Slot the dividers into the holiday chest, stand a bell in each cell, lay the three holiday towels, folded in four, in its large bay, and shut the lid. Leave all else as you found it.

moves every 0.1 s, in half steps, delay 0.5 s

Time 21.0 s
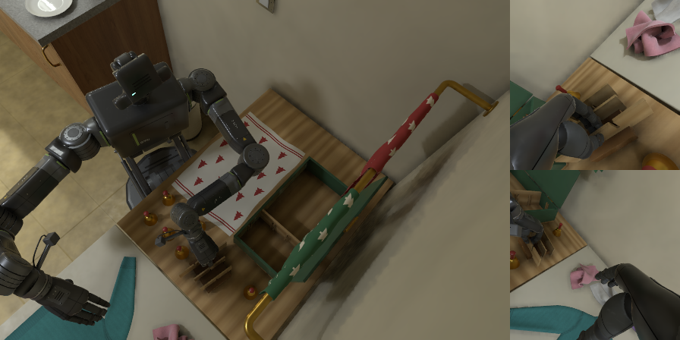C565 R408745265499600501591502458096t515488623i521606624m504606625r487607622l472604602e338742313 L480802303500600500439500579000t515460624i523446625m507446625r490459559l479460553e519760381

L500442500
L500446503
L500448503e496468496
L500458503
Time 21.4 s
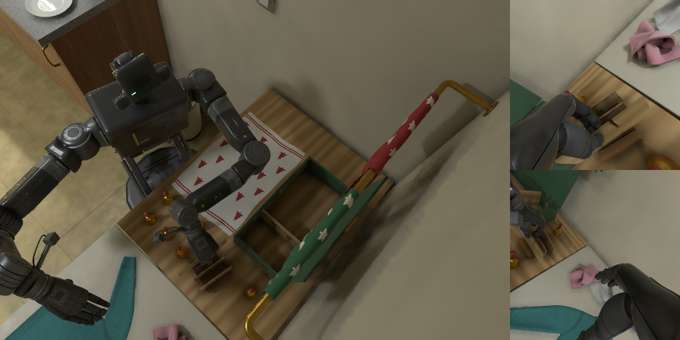C565 R407745265499600501591502458096t515488623i521606624m504606625r487607622l472604602e338742313 L480792303500600500439500579000t515460624i523446625m507446625r490459557l478459552e519754380

L500466503
L500480503
L500488503
L501496504
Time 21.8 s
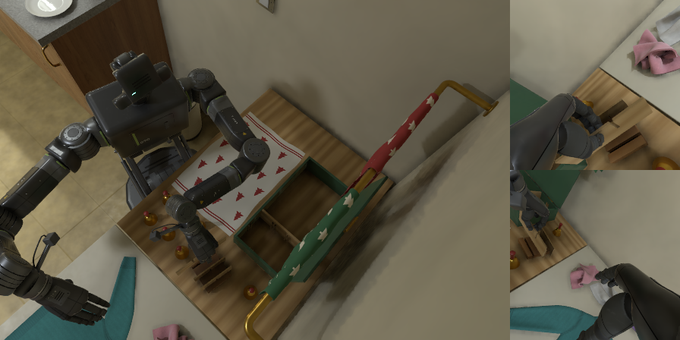C565 R407745265499600501591502458096t515488623i521606624m504606625r487607622l472604602e338742313 L480781302500600500439500579000t515460624i523446625m507446625r490458556l478458551e519748379

hold
hold
L511496506500506500500
L522494512500514500500
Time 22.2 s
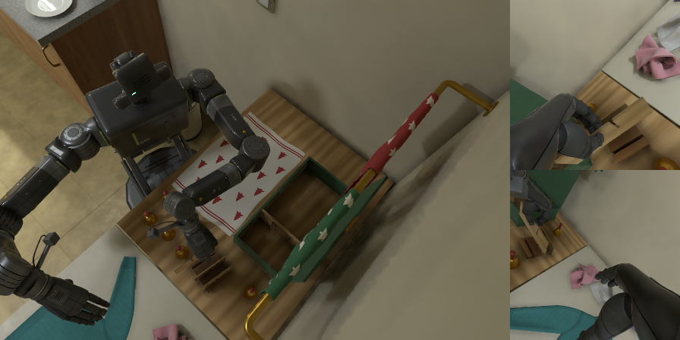C565 R407745265499600501591502458096t515488623i521606624m504606625r487607622l472604602e338742313 L480776303500600500439500579000t515460624i523446625m507446625r490458556l478458551e518746379

L535494516499524501500
L542494518499530501500
L546492519500530500500
L545488518500530500500
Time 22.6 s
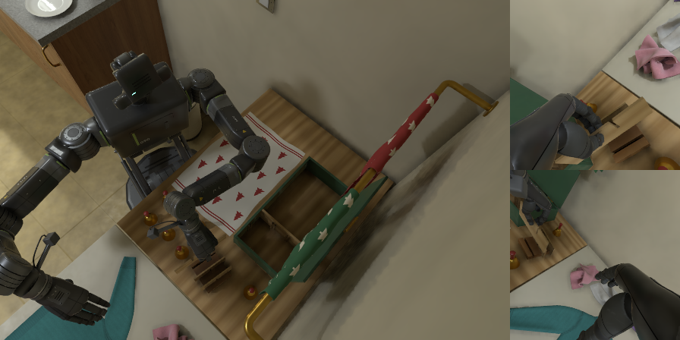C565 R407745265499600501591501458096t515488623i521606624m504606625r487607622l472604602e338742313 L480776303500600500440500580000t515460624i523446625m507446625r490458556l478458551e519746380

L542490518500530500500
L544492516499532501500
L544494516499532501500i498511495m498512493r500499499e533504540
L545494518500530500500
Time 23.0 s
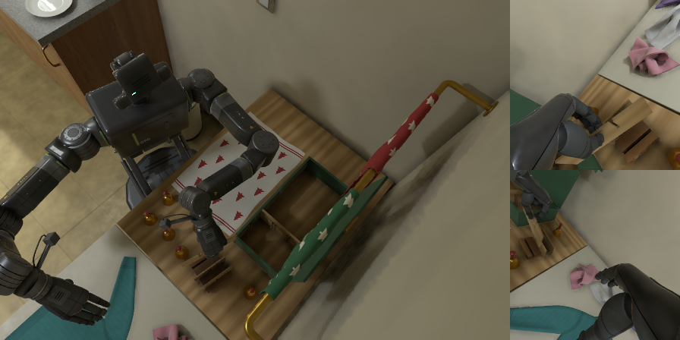C565 R408745265499600501591502458096t515488623i521606624m504606625r487607622l472604602e338742313 L489775306500600500457500590000t515460624i523446625m507446625r490458556l478458551e528747387

L544492516500530500500
L544492516500530500500
L545494518500530500500
L545496518499530501500
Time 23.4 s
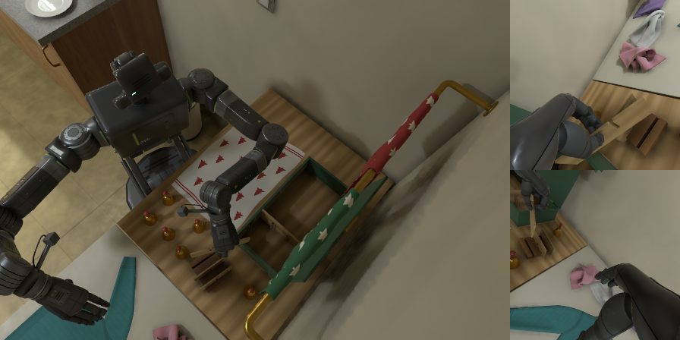C565 R407745265499600501591501458096t515488623i521606624m504606625r487607622l472604602e338742313 L497774308500600500478500598000t515460624i523446625m506446625r490458556l478458551e536749396

L545500515499532501500
L545502515500532500500
L546504513500530500500
L545504512499530499500t502477490
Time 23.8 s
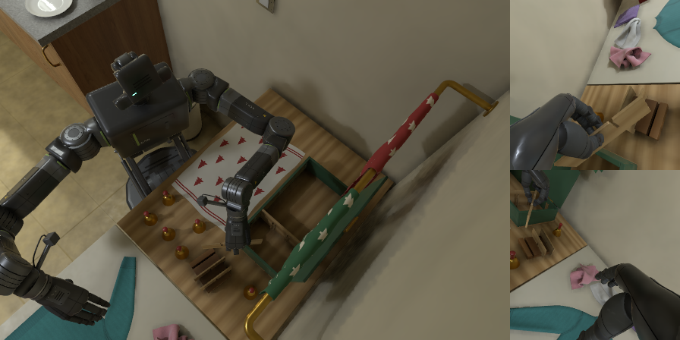C565 R407745265499600501591501458096t515488623i521606624m504606625r487607622l472604602e338742313 L506773311500600500500500600000t515460624i524446625m504447625r490457556l478458551e541750403

L544506513497530500500
L541504513497530500500
L544506513499530499500
L545504512499532499500
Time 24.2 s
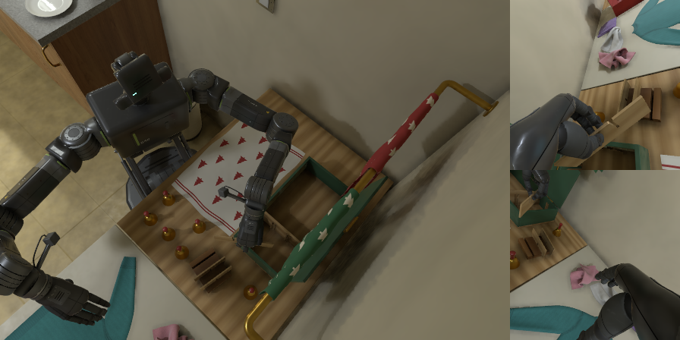C565 R408745265499600501591501458096t515488623i521606624m504606625r487607622l472604602e338742313 L515774313500600500522500597000t515460624i524446625m504447625r490457556l478458551e544752408

L545506512499532499500
L541508511499530499500
L539508509499526499500
L534508509500524500500
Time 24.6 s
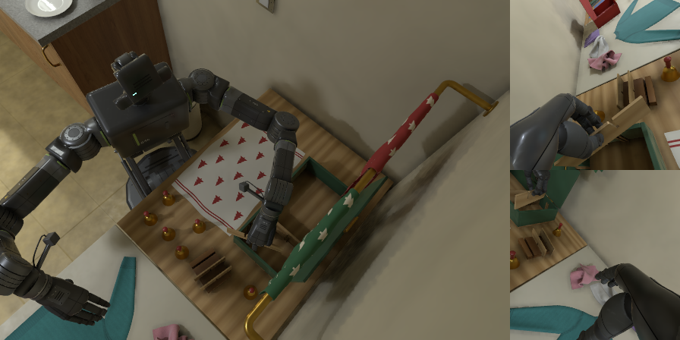C565 R408745265499600501591502458096t515488623i521606624m504606625r487607622l472604602e338742313 L524775315500600499543501590000t515460624i524446625m504447625r490457556l478458551e545755410

L521510507500516500500t501477490i497512495e496494490
L510512504500508500500
hold
L500502503
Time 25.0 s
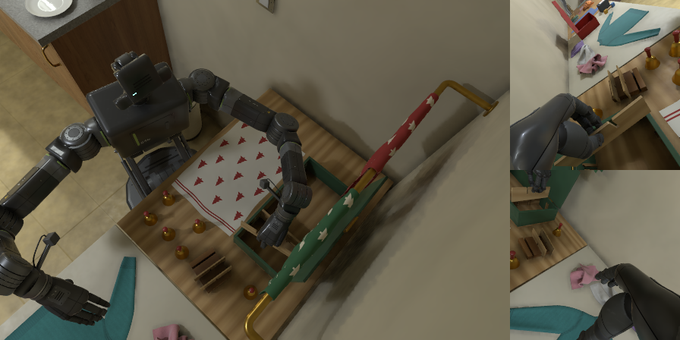C565 R408745265499600501591502458096t515488623i521606624m504606625r487607622l472604602e338742313 L533777317500600498561502579000t515460624i524446625m504447625r490457556l478458551e544755409

L500498503499500499500
hold
hold
L501498501501502501500
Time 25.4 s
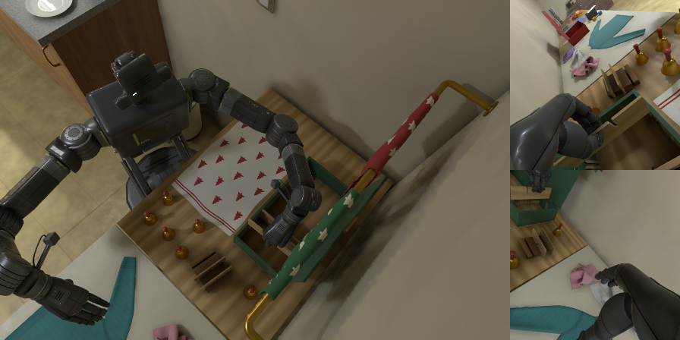C565 R407745265499600501591501458096t515488623i521606624m504606625r487607622l472604602e338742313 L536780317500600498567502574000t514460624i522445625m504447625r490457556l478458551e543755408

L504502501501508504500
L507502502500512506500
L506502503501508504500
Lt500478490
